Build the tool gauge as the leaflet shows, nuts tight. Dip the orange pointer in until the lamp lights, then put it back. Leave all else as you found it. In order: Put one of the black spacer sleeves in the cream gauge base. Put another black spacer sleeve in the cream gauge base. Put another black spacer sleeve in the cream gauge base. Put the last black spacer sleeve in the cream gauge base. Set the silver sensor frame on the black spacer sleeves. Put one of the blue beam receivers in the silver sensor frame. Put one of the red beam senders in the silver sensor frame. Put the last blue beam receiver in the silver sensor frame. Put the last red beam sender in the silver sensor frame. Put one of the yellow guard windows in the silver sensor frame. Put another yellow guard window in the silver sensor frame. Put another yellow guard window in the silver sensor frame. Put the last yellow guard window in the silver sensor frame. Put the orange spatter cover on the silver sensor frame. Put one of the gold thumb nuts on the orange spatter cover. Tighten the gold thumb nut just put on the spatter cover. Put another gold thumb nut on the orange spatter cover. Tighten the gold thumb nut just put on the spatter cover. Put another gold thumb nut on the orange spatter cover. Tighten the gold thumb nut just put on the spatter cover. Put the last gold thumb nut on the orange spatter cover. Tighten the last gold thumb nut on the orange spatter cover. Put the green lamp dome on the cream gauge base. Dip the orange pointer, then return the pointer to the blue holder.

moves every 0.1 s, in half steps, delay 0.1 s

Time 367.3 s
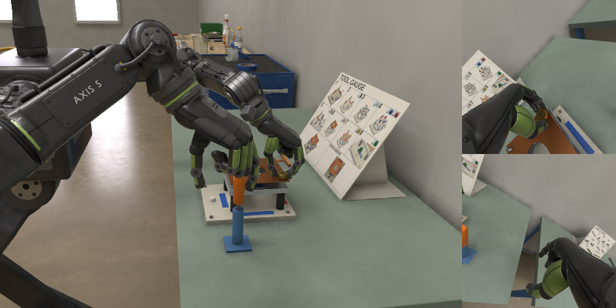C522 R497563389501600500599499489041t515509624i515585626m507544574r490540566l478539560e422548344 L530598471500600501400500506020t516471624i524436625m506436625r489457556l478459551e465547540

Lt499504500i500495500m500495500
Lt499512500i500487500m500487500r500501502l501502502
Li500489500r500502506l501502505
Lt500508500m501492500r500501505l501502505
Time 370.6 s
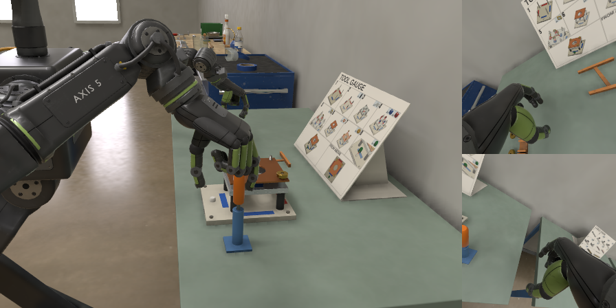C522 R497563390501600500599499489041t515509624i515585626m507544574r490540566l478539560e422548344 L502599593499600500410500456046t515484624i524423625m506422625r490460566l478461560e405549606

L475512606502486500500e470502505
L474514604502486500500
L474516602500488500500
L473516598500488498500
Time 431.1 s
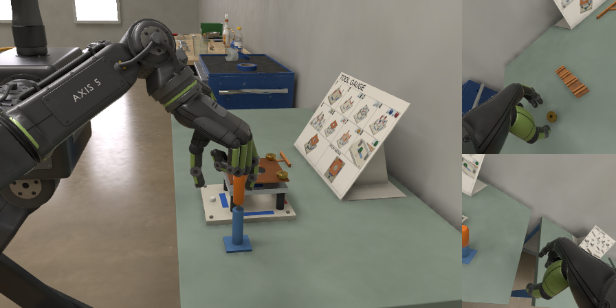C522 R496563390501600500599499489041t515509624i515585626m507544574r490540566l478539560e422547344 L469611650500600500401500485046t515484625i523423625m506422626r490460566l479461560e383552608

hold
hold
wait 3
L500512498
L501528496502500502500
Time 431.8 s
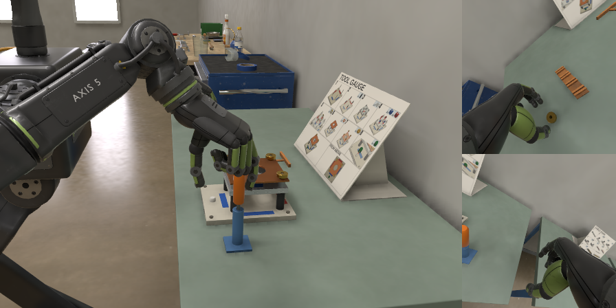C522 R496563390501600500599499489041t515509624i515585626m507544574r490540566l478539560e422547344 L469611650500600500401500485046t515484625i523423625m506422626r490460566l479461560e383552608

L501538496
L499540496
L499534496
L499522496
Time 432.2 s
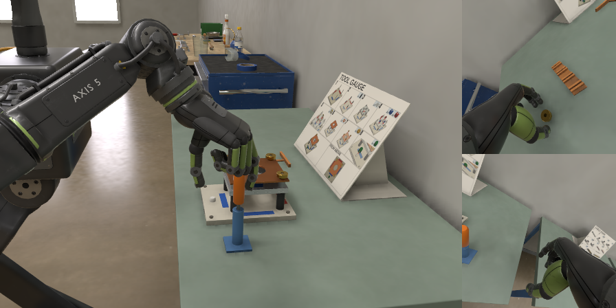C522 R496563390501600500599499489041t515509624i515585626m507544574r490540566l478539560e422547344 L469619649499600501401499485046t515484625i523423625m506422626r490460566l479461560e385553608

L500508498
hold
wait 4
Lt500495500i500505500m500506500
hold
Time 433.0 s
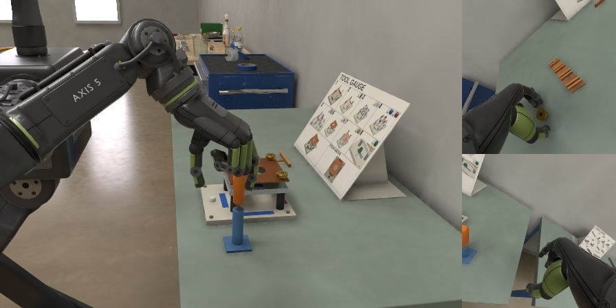C522 R496563390501600500599499489041t515509624i515585626m507544574r490540566l478539560e422547344 L470622649499600501401499485046t515484625i523423625m506422626r490460566l479461560e385554608

Lt500495500i500505500m500506500
Lt500495500i500505500m500506500
Lt500495500i500505500m500506500
Lt500495500i500505500m500506500
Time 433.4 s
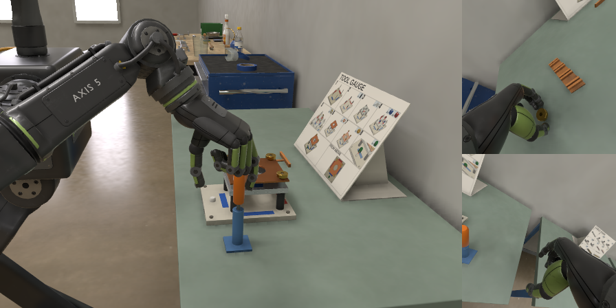C522 R496563390501600500599499489041t515509624i515585626m507544574r490540566l478539560e422547344 L470622649499600501401499485034t515478625i523429625m506429626r490460566l479461560e385554608

Lt500495500i500505500m501506500
Lt500495500i500505500m501506500
Lt500498500i500505500m500501500
Lt500500499i500503500m500500499
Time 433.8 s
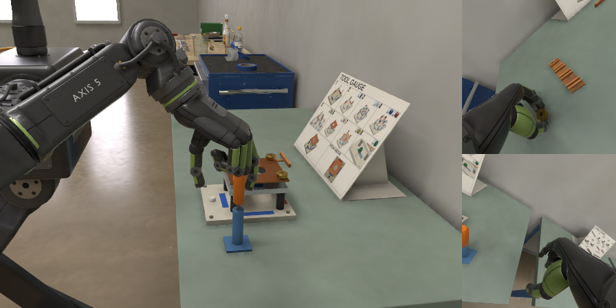C522 R496563390501600500599499489041t515509624i515585626m507544574r490540566l478539560e422547344 L470622649499600501401499485023t515474625i524435625m507435626r490460566l479461560e385554608

L500500498t500494498i500501499m499504498
Lt501489498i499503499m500507498r500500497l500500498
Lt501491498i500502499m500505498l501500497
Lt501490498r500500497
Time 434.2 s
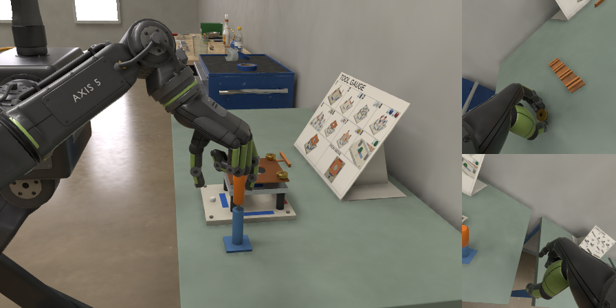C522 R496563390501600500599499489041t515509624i515585626m507544574r490540566l478539560e422547344 L470622649499600501401499485022t515474624i524436625m506436626r490460566l479461559e385554608

Li500503499m500505498r500500497l501499497
L501488494t500491498i499503499r500500497
L505468485r500500497l500500498
L514452467r500500497l500500498
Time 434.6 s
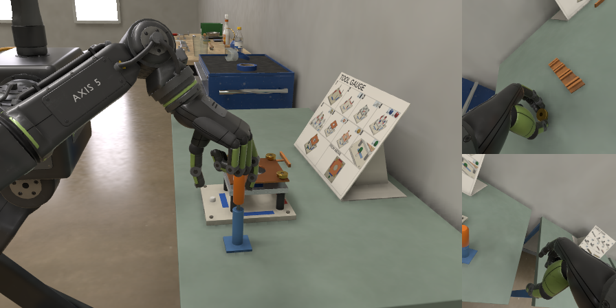C522 R496563390501600500599499489041t515509624i515585626m507544574r490540566l478539560e422547344 L470621649499600501401499485021t515473624i524436625m507436625r490460561l479460555e385553608

L525448438
L534452419r500499498l500499498
L540456409t501490498r500499498l500499498
L542462405t501489497i499504499m499506498
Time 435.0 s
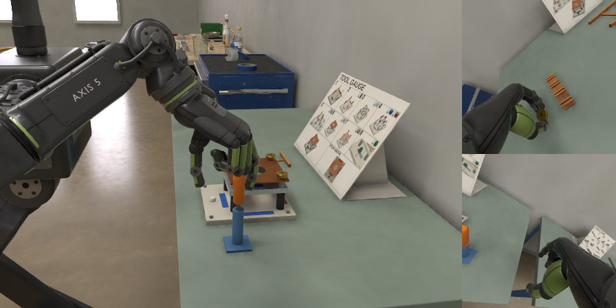C522 R496563390501600500599499489041t515509624i515585626m507544574r490540566l478539560e422547344 L474613639499600501401499485021t515473624i524436625m507436626r490460559l479460554e382551608

L542464405t501488497i499505499m499507498r499499499
L540466407t501488497r499499499l500499499
L542466405
L541468403r500499499
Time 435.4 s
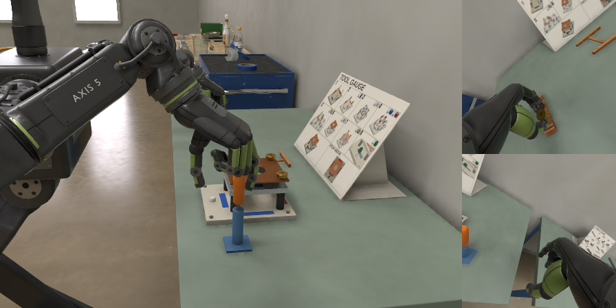C522 R496563390501600500599499489041t515509624i515585626m507544574r490540566l478539560e422547344 L484604616499600501401499485021t515472624i523436625m506436626r490459557l478459552e385552609

L542468405
L541470401e555502498
L540470397
L536472396
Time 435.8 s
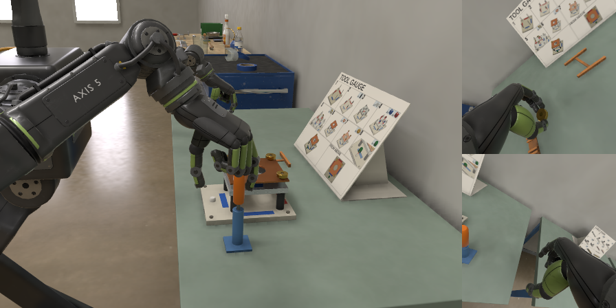C522 R497563390501600500599499489041t515509624i515585626m507544574r490540566l478539560e422548344 L493597595499600501401499485021t515472624i523436625m506436626r490458556l478458551e395553608

L532474395
L527474393
L524478396
L519480395
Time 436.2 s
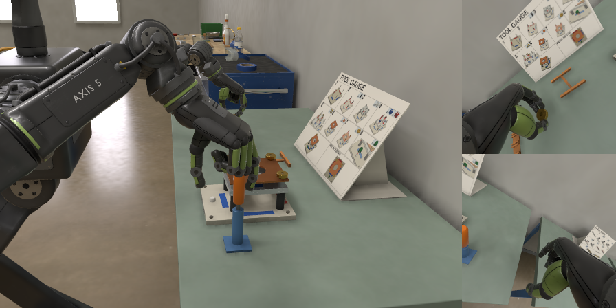C522 R497563390501600500599499489041t515509624i515585626m507544574r490540566l478539560e422548344 L500592574499600501401499485021t515472624i523436625m506436626r490458556l478458551e410554605

L515482394
L511486394e573494464
L509488395e574492458
L505488393e576494449
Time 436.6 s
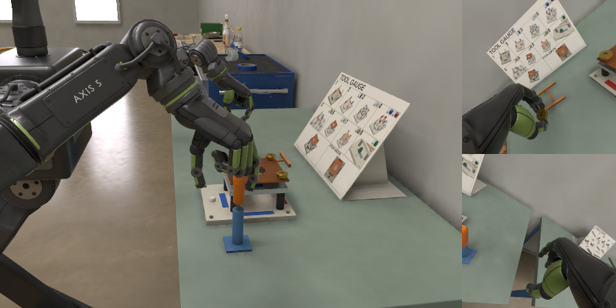C522 R497563390501600500599499489041t515509624i515585626m507544574r490540566l478539560e422548344 L504588548499600501401499485021t515472624i523436625m506436626r490458556l478458551e426554598

L502492390e577496441
L498494389e574496436
L496496389e569496432
L492500392e566498425
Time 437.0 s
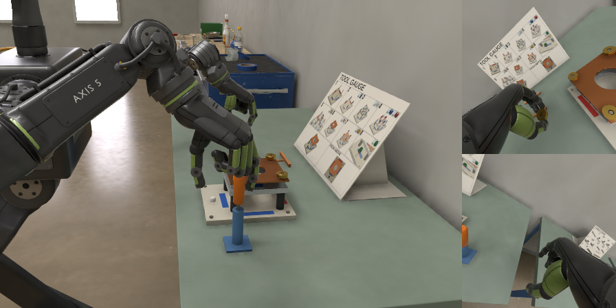C522 R497563389501600500599499489041t515509624i515585626m507544574r490540566l478539560e421547343 L505587527499600501401499485021t515472624i523436625m506436626r490458556l478458551e443553586

L490500392e561498422
L493498394t500489497i499506498r500499500e554494419
L495500393e552496407
L495500393e544496409
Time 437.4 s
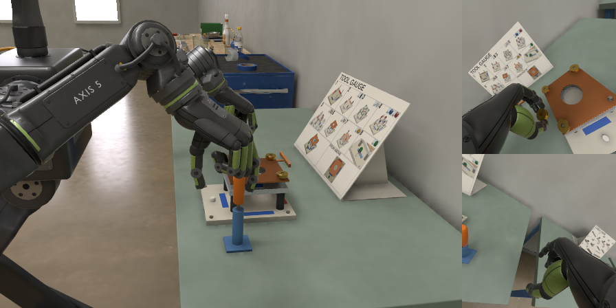C522 R497563389501600500599499489041t515509624i515585626m507544574r490540566l478539560e421547344 L504587499499600501401499485021t515472624i523436625m506436626r490458556l478458551e456552568

L491506396e536500408
L493502404e528498409
L493508418e520498421
L493516440
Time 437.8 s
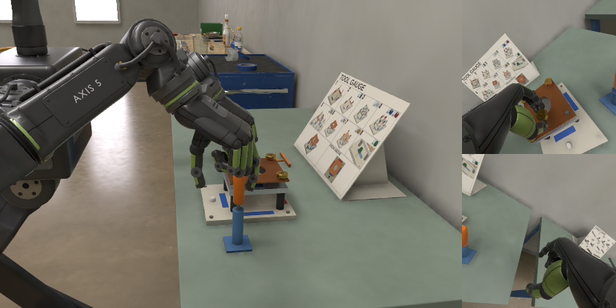C522 R497563389501600500599499489041t515509624i515585626m507544574r490540566l478539560e421547343 L503588476499600501401499485021t514472624i523437625m506437626r490457556l478458551e464552548

L494520465
L495516485498500498500
hold
hold
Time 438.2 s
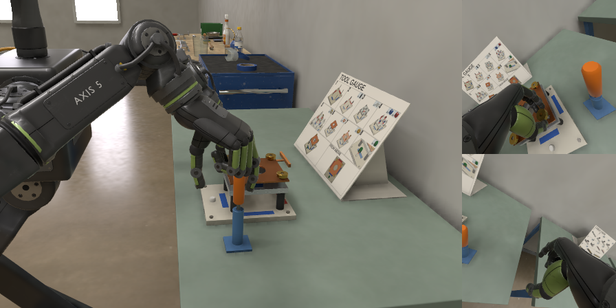C522 R497563389501600500599499489041t515509624i515585626m507544574r490540566l478539560e422548344 L502592467499600501401499485021t514472624i523437625m506437626r490457556l478458551e466553539

hold
hold
hold
hold
L497498505
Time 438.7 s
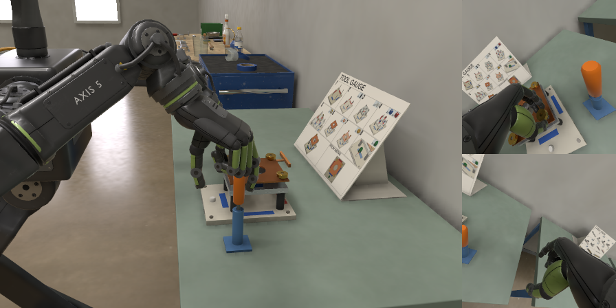C522 R497563389501600500599499489041t515509624i515585626m507544574r490540566l478539560e422548344 L502592467499600501401499485021t514472624i523437625m506437626r490457556l478458551e465553539

hold
hold
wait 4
L498500502
L499502504
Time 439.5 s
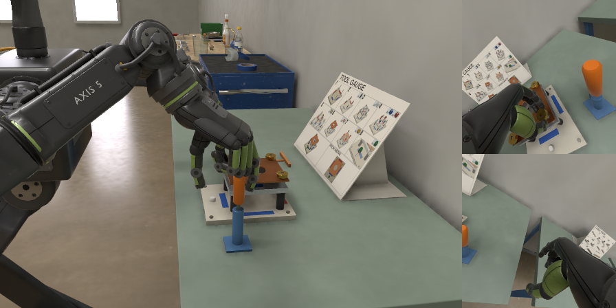C522 R497563389501600500599499489041t515509624i515585626m507544574r490540566l478539560e422548344 L502593467499600501401499485021t514472624i523437625m506437626r490457556l478458551e465554540

L499504504
L496506503
L496506501
L498506500
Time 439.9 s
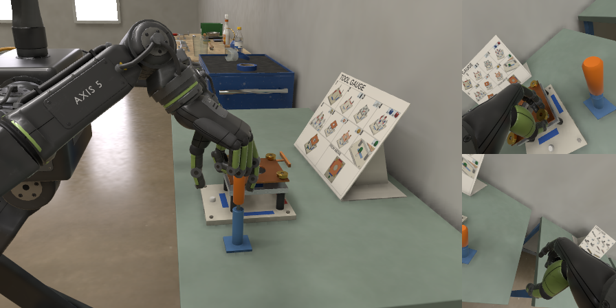C522 R497563389501600500599499489041t515509624i515585626m507544574r490540566l478539560e422548344 L502594467499600501401499485021t514472624i523437625m506437626r490457556l478458551e465554540

L498508502
L498508502
L498506502
L498508502
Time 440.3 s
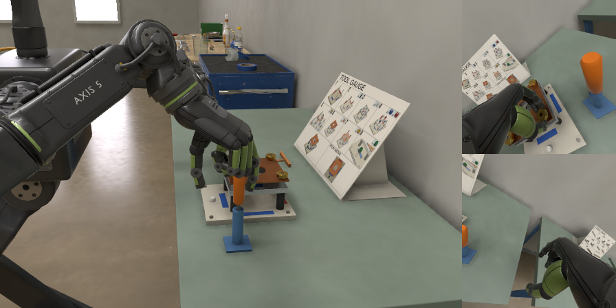C522 R497563389501600500599499489041t515509624i515585626m507544574r490540566l478539560e422548344 L502596467499600501401499485020t514473624i523437625m506437626r490457556l478458551e465556540

L496506503
L498496502
L498496502
hold
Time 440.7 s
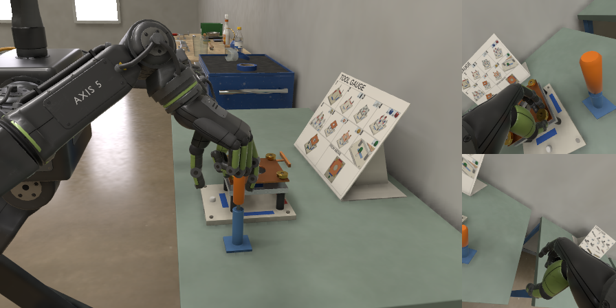C522 R497563389501600500599499489041t515509624i515585626m507544574r490540566l478539560e422548344 L502597467500600501401500485020t515473624i523437625m506438625r490457556l478458551e465556540

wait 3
L497498505
hold
hold
Lt501491498i499504499m501504499
Lt500497500i500501500m500501500
Lt500501500i500499500m500499500
Lt500503500i500497500m499497500
Lt500505500i500495500m500495500
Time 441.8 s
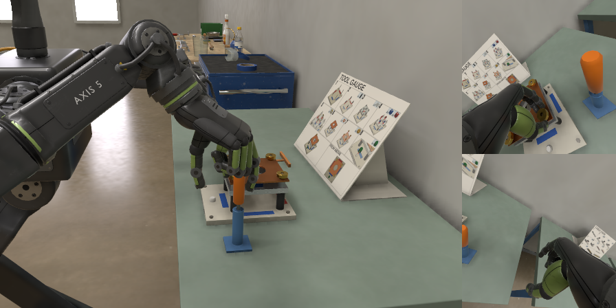C522 R497563389501600500599499489041t515509624i515585626m507544574r490540566l478539560e422548344 L502596467499600501401500485023t515474625i523435625m506436626r490457556l478458551e465556540

Lt500505500i500494500m500492500r500502503l501502502
Lt500502500i500496500m500494500r500503504l500501503
L498498500r500502506l501502505
Lt500499500l500501503
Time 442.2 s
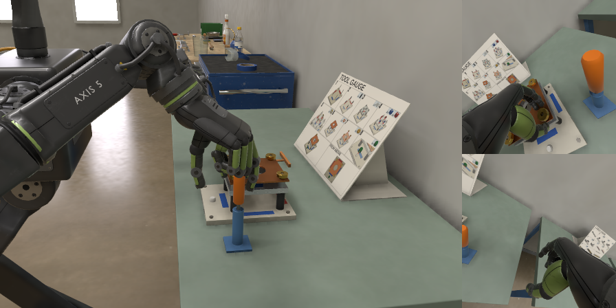C522 R497563389501600500599499489041t515509624i515585626m507544574r490540566l478539560e422548344 L502597468499600501401499485034t515478625i523430625m506429626r490460559l478459553e465556540

Lm501500499r500500503l501502503
L494498503r500500502l500501503
L477500518r500500502
L462502525r500500502
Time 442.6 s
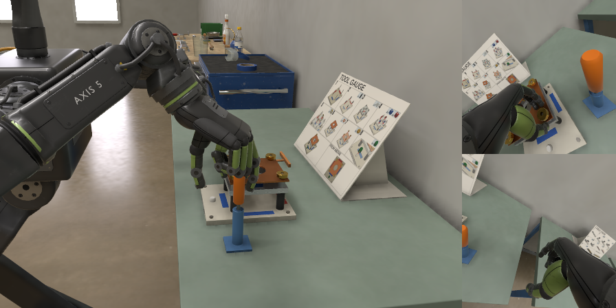C522 R497563389501600500599499489041t515509624i515585626m507544574r490540566l478539560e422548344 L501597468499600501401499485033t515478625i523429625m507429625r490460563l479461558e465556540

L475500486r500500502l500500501
L499498441
L531498450i500510499
L550498487500502500500i500507499m500505499
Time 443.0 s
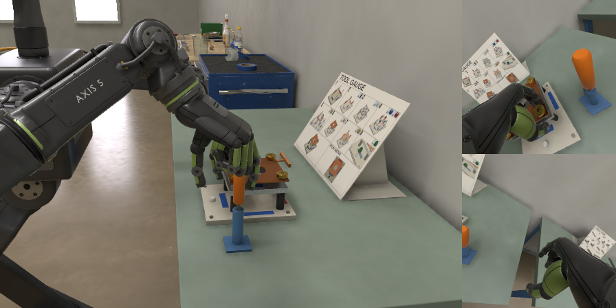C522 R497563390501600500599499489041t515509624i515585626m507544574r490540566l478539560e422548344 L499597464499600501401499485037t515478625i523427625m506423626r490460566l478461559e465557538

L534498543i500501500m500504500e496494535
L500498575m500501500e490498569
L463500555i500498500e492502546
L446500514t493492499i500499500
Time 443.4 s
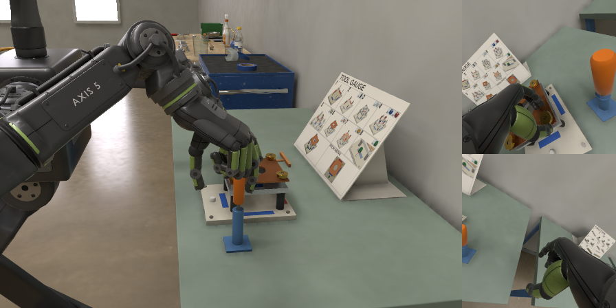C522 R496563389501600500599499489041t515509624i515585626m507544574r490540566l478539560e422548344 L503597471500600501401500485037t518482625i523430625m506429625r490460566l478461559e465556542

L461500456t498497499
L497498427
L530498444t501500500
L550496487i500505499
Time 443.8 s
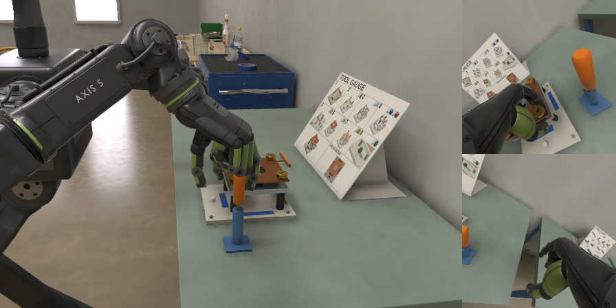C522 R497563390501600500599499489041t515509624i515585626m507544574r490540566l478539560e422548344 L500597464500600501401500484035t514477624i524428625m506424626r490460566l478461559e466557538

L535494545i500501500m500503500
L498496576m500501500e491496565
L462498558
L446498516t492493499
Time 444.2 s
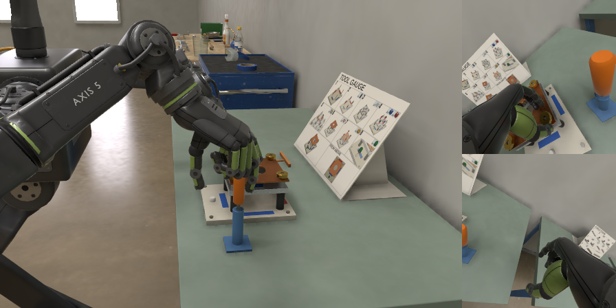C522 R496563389501600500599499489041t515509624i515585626m507544574r490540566l478539560e422548344 L503597471500600501401500485037t519482625i524429625m506429625r490460566l478461559e465556542

L462500458
L497502425t500499500
L530502444t501500500
L549500489i500504499
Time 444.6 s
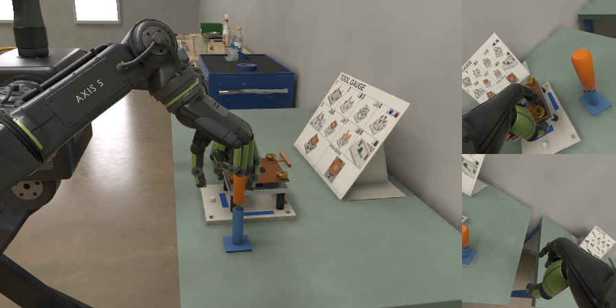C522 R497563390501600500599499489041t515509624i515585626m507544574r490540566l478539560e422548344 L500597463500600501401500484035t514477624i524428625m506425626r490460566l478461559e466557537

L533496547i500501500e497492537
L498496576
L464498557t495498500
L446498518t492492499
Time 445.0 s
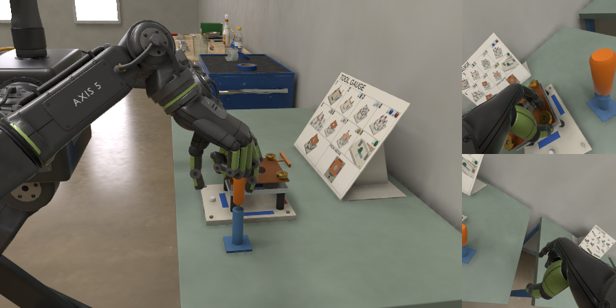C522 R496563389501600500599499489041t515509624i515585626m507544574r490540566l478539560e422548344 L503597471500600501401500485037t519482625i523430625m506429625r490460566l478461559e465556542

L462500458t498497500
L495498426
L530498444t501501500
L548498487
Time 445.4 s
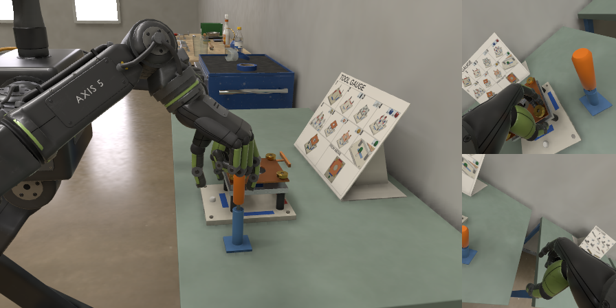C522 R497563390501600500599499489041t515509624i515585626m507544574r490540566l478539560e422548344 L499597466500600501401500484036t514477624i524426626m506425626r490460566l478461559e465557538

L532498543e496494535
L500498575e491494565
L462500558t496498500
L444500516t492492499
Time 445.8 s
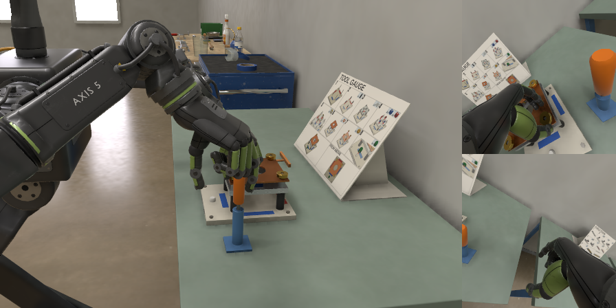C522 R496563389501600500599499489041t515509624i515585626m507544574r490540566l478539560e422548344 L503597471500600501401500485038t518482625i524429625m506429625r490460566l478461559e465556542

L464498458t498497499
L499496429t500499500
L532498443
L548498487i500504499
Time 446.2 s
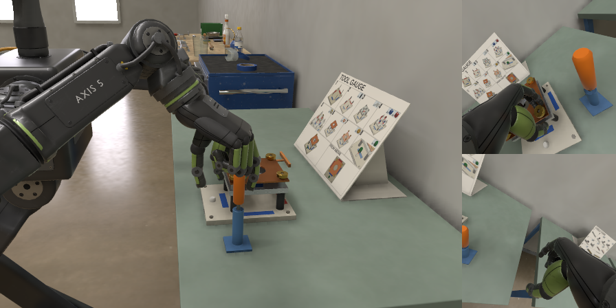C522 R497563390501600500599499489041t515509624i515585626m507544574r490540566l478539560e422548344 L499598466500600501401500484036t514477624i523426626m506426626r490460566l478461559e465557538

L532498543
L499496573e491496565
L463498555i500499500
L446500518t491492498
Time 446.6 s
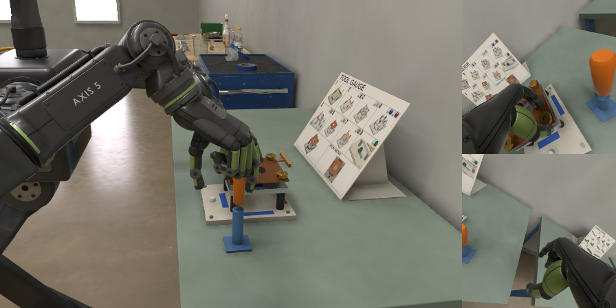C522 R496563389501600500599499489041t515509624i515585626m507544574r490540566l478539560e422548344 L504597471500600501401500485038t519483625i523430625m506429625r490460566l478461559e465556542

L474500480t497497499
L514498465t500499500
L517498472
L505498493
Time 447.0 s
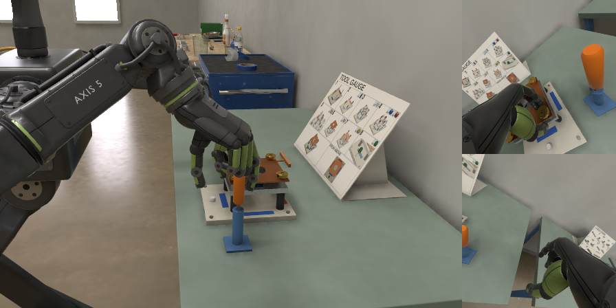C522 R497563389501600500599499489041t515509624i515585626m507544574r490540566l478539560e422548344 L501598467499600501401500485033t514477624i523428625m506429625r490460566l478461559e465557541

hold
Lt500501500
hold
hold
